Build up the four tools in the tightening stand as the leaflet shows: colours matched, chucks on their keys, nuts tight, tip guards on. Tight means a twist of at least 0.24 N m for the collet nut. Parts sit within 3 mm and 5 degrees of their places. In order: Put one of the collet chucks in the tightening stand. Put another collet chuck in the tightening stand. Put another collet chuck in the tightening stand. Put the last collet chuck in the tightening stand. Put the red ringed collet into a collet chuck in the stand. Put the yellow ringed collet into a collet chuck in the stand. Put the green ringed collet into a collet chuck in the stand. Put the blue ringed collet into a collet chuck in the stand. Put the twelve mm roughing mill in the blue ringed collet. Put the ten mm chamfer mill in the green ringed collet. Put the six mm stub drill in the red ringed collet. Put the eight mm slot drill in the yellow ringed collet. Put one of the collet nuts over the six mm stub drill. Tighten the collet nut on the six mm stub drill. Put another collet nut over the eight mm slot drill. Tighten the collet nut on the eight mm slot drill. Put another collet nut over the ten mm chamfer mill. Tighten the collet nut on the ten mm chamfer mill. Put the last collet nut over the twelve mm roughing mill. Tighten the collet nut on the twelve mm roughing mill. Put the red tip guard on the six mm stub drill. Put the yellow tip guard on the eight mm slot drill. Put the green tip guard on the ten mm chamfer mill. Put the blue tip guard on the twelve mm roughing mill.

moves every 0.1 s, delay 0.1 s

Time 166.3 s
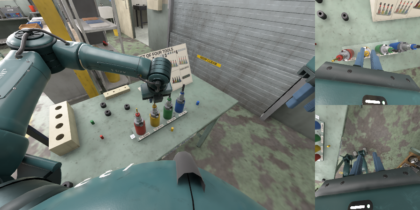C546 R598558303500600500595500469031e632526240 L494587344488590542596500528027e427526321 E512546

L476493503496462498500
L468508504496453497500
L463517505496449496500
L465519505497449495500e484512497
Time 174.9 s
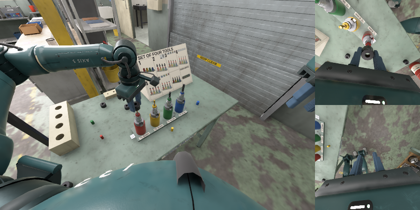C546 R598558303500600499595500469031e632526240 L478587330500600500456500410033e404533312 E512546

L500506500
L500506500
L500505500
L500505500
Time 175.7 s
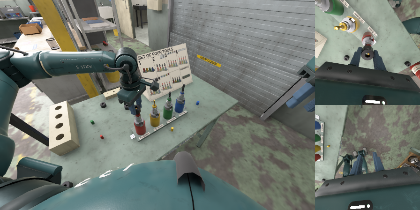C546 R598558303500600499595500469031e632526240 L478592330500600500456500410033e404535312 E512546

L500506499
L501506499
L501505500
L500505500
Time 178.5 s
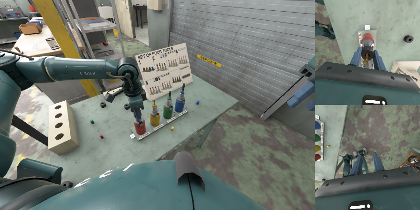C546 R598557303500600500595500469031e632526241 L477598329500600500496500600033e404537313 E512546

L499501501500552500500e500497500
L499501501500552500500
L499501501501552500500
L499501501501552500500
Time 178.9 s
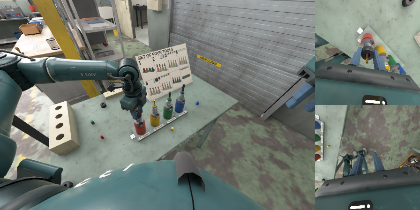C546 R598558303500600500595500469031e632526240 L477599329501600500566500575033e404537313 E512546

L499501502500553500500
L499501502500553501500
L499501502501552500500e501497500
L499501501501552500500
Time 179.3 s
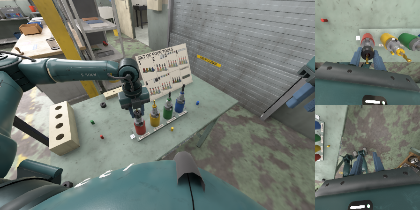C546 R598557303500600500595500469031e632526241 L477599329500600499599500516033e404537313 E512546

L499501502501552500500
L499501502500552500500
L499501502500551500500
L500501502501548500500e502498501
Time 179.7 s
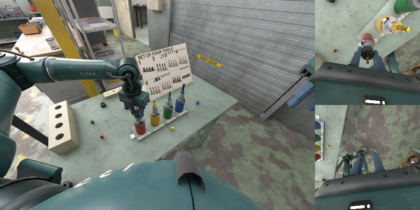C546 R598557303500600500595500469031e632526241 L477598330500600499583499444033e404537313 E512546

Re500500500 L500501501501542500515e501497501
L500501501501525500509
hold
L500499501500501500500
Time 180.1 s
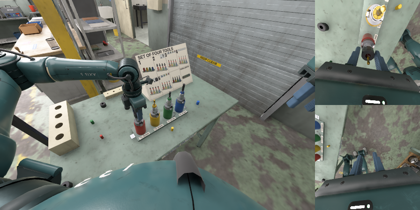C546 R598557303500600499595500469031e632526240 L477599330500600500554500416042e404537312 E512546

L500500500500497500500
L500501500500479500500
L500500500500460500500
L500500500500449500500
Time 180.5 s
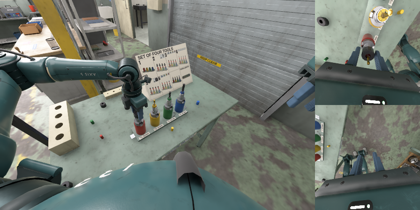C546 R598557303500600500595500469031e632526240 L477599330500600500577500436042e404537313 E512546

L500500500500445500500
L500500500500443500500e500498500
L500500500500443500500e500496500
L500500500500444500500
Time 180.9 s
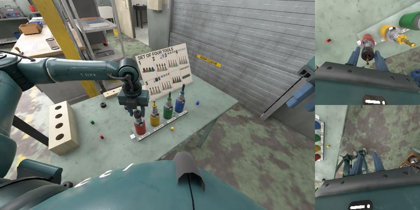C546 R598558303500600500595500469031e632526240 L477600329500600500597500523042e404537313 E512546

L500500500500444500500
L500500500500444500500
L500500500500443500500
L500500500500443500500e501498500
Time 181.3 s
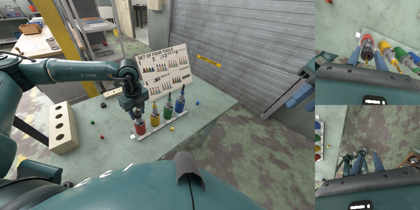C546 R598558303500600499595500469031e632526240 L477599329500600500557500582042e404538313 E512546

L500500500500444500500e500497500
L500500499500444500500e500499500
L500500500500444500500
L500500500500444500500
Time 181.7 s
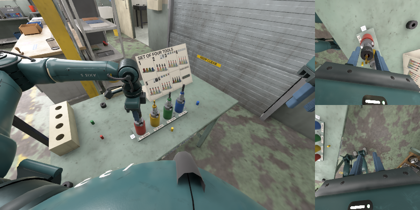C546 R598558303500600500595500469031e632526240 L477600329500600500468500595042e404538313 E512546

L500500500500443500500
L500500500500443500500e501499500
L500500500500444500500e500497500
L500499500500444500500
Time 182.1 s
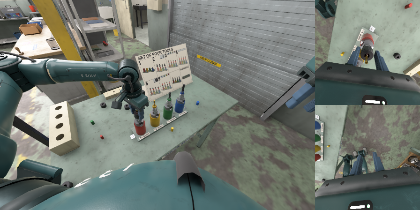C546 R598558303500600499595500469031e632526240 L478599329500600500408500540042e404537312 E512546

L500500500500443500500
L500501500500443500500
L500501500500444501500
L500500500500444501500e502498501
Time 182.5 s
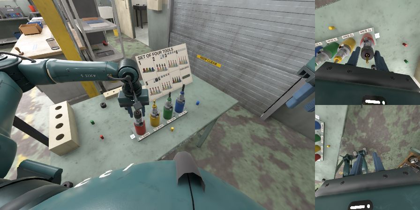C546 R598558303500600500595500469031e632526240 L478600329500600500405500469042e404538313 E512546

L500500500500445500500e500497500
L500499500500452500500e500498500
L500500500500462500500
L501500500500477500500
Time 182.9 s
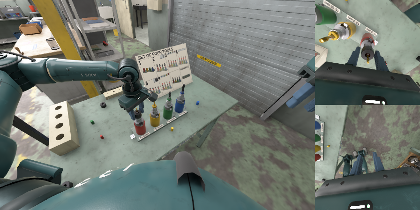C546 R598558303500600500595500469031e632526240 L478599329500600500452500412042e405538313 E512546

hold
L500500500
L500500500500501500484
hold
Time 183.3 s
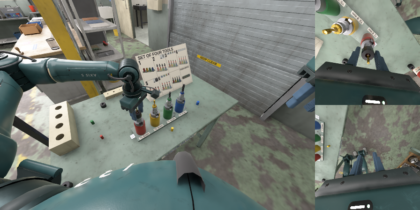C546 R598558303500600500595500469031e632526240 L478599329500600500454500411039e405538313 E512546

hold
L500500501
hold
hold
L500500501500518500490
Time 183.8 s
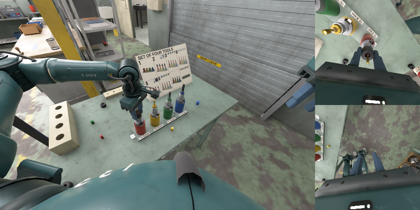C546 R598558303500600500595500469031e632526240 L478599329500600500454500411034e405538313 E512546

L500500501500537500500
L500500501500549500500
L500500500501554500500e501498500
L500500500501556500500e501497500
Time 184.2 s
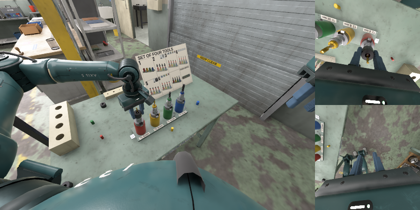C546 R598558303500600500595500469031e632526240 L478599329500600500409500458034e405538313 E512546

L500500500500556500500e500498500
L500500501500556500500
L500500501500556500500
L499500501500556500500
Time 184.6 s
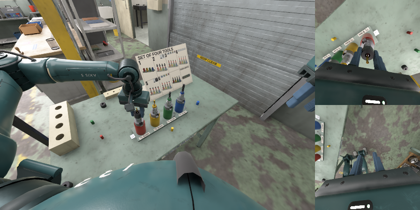C546 R598558303500600500595500469031e632526241 L478599329500600500408500538034e405538313 E512546

L499500500500556500500
L499500500500557500500e501498500
L499500501500557500500e500497500
L499500501500556500500e501498500
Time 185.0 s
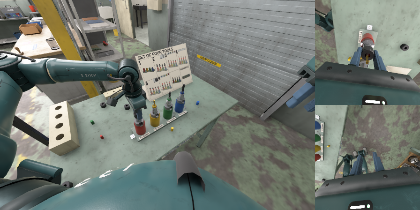C546 R598558303500600500595500469031e632526240 L477599329501600500466500594034e404538313 E512546

L499500501500556500500e500499500
L499500501501556501500
L499500501501556500500
L499500501500556500500
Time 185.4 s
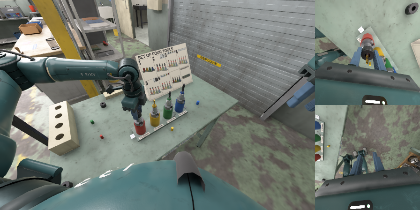C546 R598557303500600500595500469031e632526241 L477599329500600500546500589034e404537313 E512546

L499500501500556500500
L499500501500557500500e500497500
L499500501501557500500
L499500501501556501500
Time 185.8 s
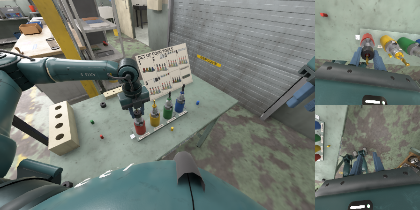C546 R598557303500600500595500469031e632526240 L477599329501600499597499525034e404537313 E512546

L499500501500556501500
L499500501500556501500
L499501501500556500500e500498500
L499500501501552500500e501497500
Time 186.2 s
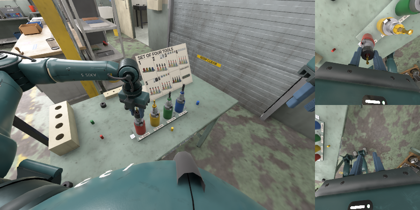C546 R598558303500600500595500469031e632526241 L477599330500600499578499438034e404537313 E512546

L499500501501544500514e501498500
L499500501500527501508
L500500501500510501500
hold
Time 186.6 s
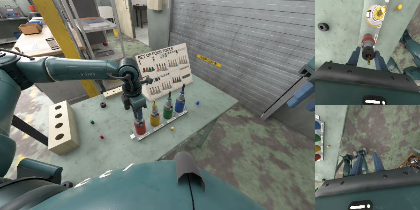C546 R598557303500600499595500469031e632526240 L477599330500600500554500416042e405536313 E512546

L500500499500496500500
L500500499500479500500
L500500500500460500500
L500500500500448500500
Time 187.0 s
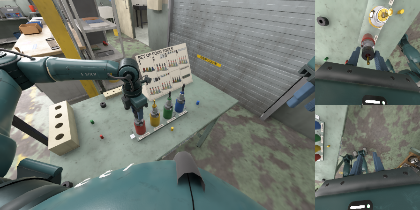C546 R598557303500600500595500469031e632526240 L477599330500600500582500443042e405537313 E512546

L500500500500445500500
L500501499500444500500e500498500
L500501500500444500500
L500500500500443500500
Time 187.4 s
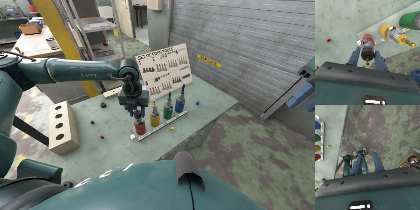C546 R598558303500600500595500469031e632526240 L477600329500600500599500512042e405538313 E512546

L500500500500443500500
L500500500500444500500
Re500500499 L500500500500444500500e500498500
L500500500500443500500e501497500
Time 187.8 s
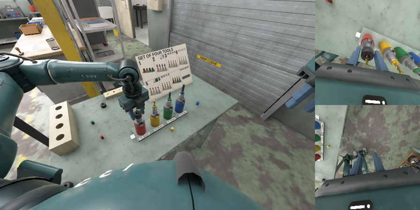C546 R598558303500600499595500469031e632526240 L477600329500600500549500587042e404538313 E512546

L500500500500443500500e500499500
Re500502501 L500500500500444500500
L499500500500444500500
L500500500500444501500e499499500
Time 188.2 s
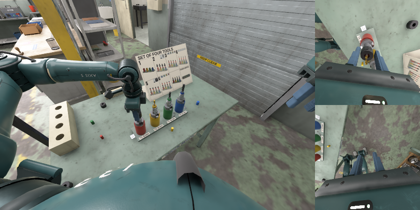C546 R598557303500600499595500469031e632526240 L477599329500600500478500598042e404538312 E512546

L500499501500444501500e501496501
L501500500500443500500e500498500
L500500499500443500500
L500500500500444500500
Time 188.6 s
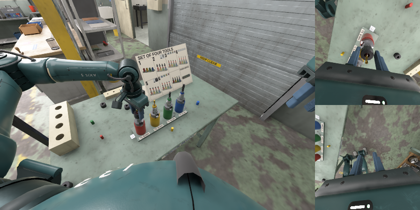C546 R598557303500600499595500469031e632526240 L478598329500600500408500540042e404537312 E512546

L500499501501444500500
L500501500500444501500
L500501500500444500500e502499501
L500500500500443500500e500498500
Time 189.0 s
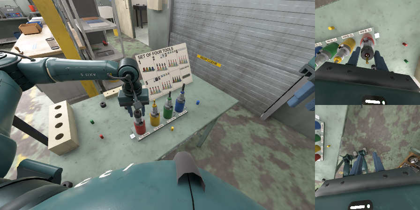C546 R598557303500600499595500469031e632526240 L478599329500600500405500469042e404538313 E512546

L500500500500445500500e500499500
L500500500500452500500e500501500
L500500500500461500500
L500500499500477500500
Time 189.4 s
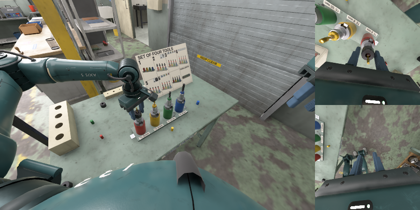C546 R598557303500600499595500469031e632526240 L478599329500600500448500414042e404538313 E512546

hold
L500500500
L500500500500501500484
hold
L500500500500500500500
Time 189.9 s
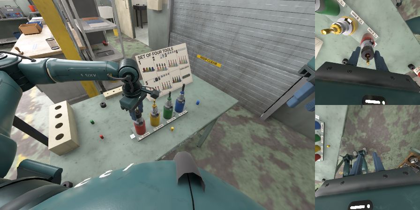C546 R598557303500600500595500469031e632526240 L478599329500600500454500411042e404538313 E512546

hold
hold
hold
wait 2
L500500500500518500500
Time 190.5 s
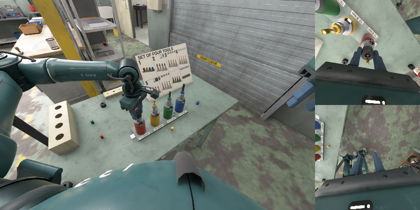C546 R598557303500600500595500469031e632526240 L478599329500600500454500411034e404538313 E512546

L499500500500538500500
L499500500500549500500
L500500500500553500500e500497500
L500500500500556500500e500496500
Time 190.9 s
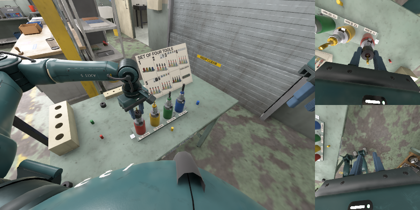C546 R598557303500600499595500469031e632526240 L478599329500600500414500448034e404538313 E512546

L500500500500557500500e500498500
L499500500500556500500
L499500500500556500500
L499500500500556500500
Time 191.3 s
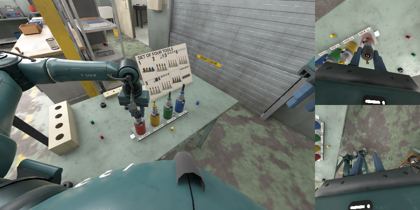C546 R598558303500600499595500469031e632526240 L478599329500600500404500528034e404538312 E512546

L499500500500556500500
L499500500500557501500e499497500
L499500500500557501500e499496500
L498500500500556500500e501498500
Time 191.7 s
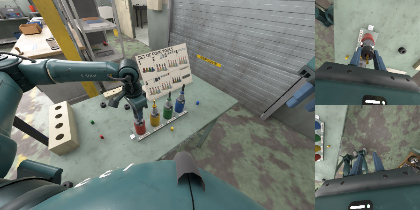C546 R598558303500600500595500469031e632526240 L478600328500600500457500590034e404538313 E512546

L498500501500556500500e501499500
L498500501500556501500
L498500501500556501500
L498500501500556501500
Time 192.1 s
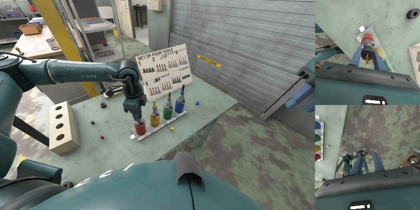C546 R598558303500600500595500469031e632526240 L477600329501600500537500593034e404538313 E512546

L498500501500556500500
L499500501501556500500
Re500500499 L499500501501556501500e501497501
L499500501501557501500e502496501
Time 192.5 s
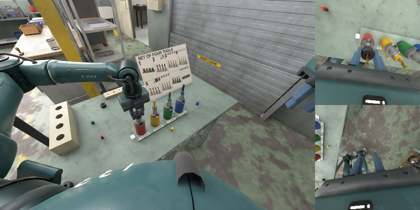C546 R598558303500600499595500469031e632526240 L477600329500600500597500525034e405538313 E512546

Re500503502 L499500502500556500500e501498500
L499500502500556500500e500499500
L499500502500556500500
L499500501501552500500
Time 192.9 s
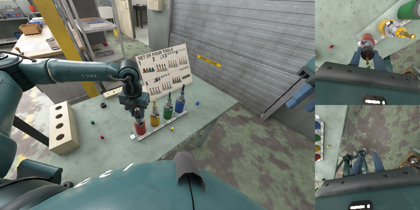C546 R598558303500600499595500469031e632527241 L477600329500600499589499454034e405538313 E512546

L499500501501544500514
L500500501501527500508
L500500501
hold
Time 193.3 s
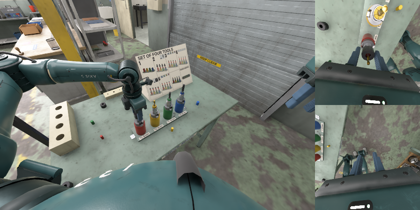C546 R598558303500600499595500469031e632527240 L477600330500600500554500416042e404538312 E512546

L500500500500496501500
L500500500500479501500
L500500500500460500500e501497500
L500500500500449500500
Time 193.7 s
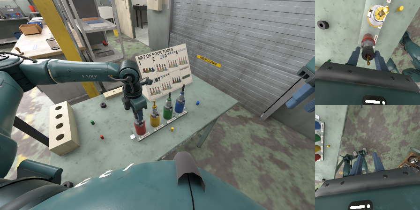C546 R598558303500600499595500469031e632527241 L477600330499600500570500429042e405538313 E512546

L500500500500445500500
L500500500500443500500
L500500500500443500500
L500500500500444500500
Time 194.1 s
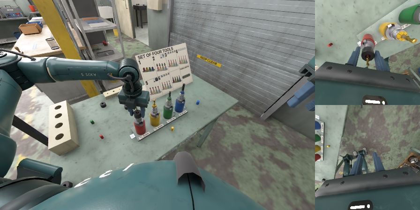C546 R598557303500600500595500469031e632526241 L477599329500600500599500513042e405537313 E512546

L500500500500444500500e500498500
L500500500500444500500e500497500
L500500500501444500500e501499500
L500501500500444500500e501501500
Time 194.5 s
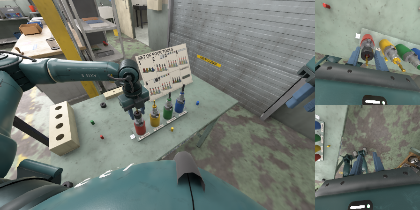C546 R598558303500600500595500469031e632527241 L477600329500600499566501575042e405538313 E512546

L500500500500443500500
L500499500500443500500
L500500499500444500500
L500500500501444500500
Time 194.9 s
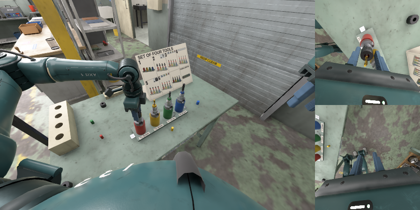C546 R598557303500600500595500469031e632526241 L477599329500600499488501599042e404537313 E512546

L500500500501443500500e500498500
L500500500500443500500e500497500
L500500500500444500500e500499500
L500501500500444500500e500501500
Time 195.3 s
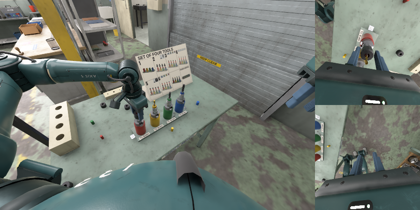C546 R598557303500600499595500469031e632527241 L478600329500600500413500549042e404537313 E512546

L501500500500444500500e501500501
L500499500500444500500e501501501
L500500500500444500500
L500501500500443500500
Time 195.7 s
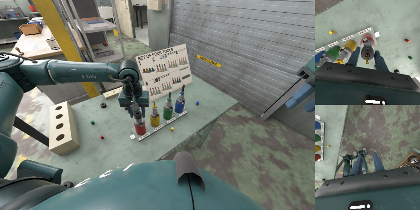C546 R598559303500600500595500469031e632527240 L478601329500600500405500469042e404540313 E512546

Re499500500 L500500501500444500500e501499500
L500500500500452500500e500497500
L500499500500462500500
L500499500500478500500
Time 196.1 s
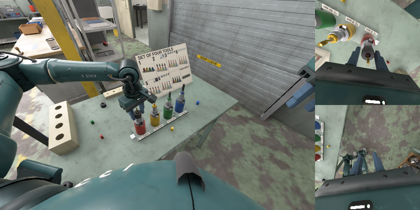C546 R598557303500600499595500469031e632526240 L478599329500600500448500415042e404537313 E512546

L500500500500492500500
hold
L500500500500500500484
hold
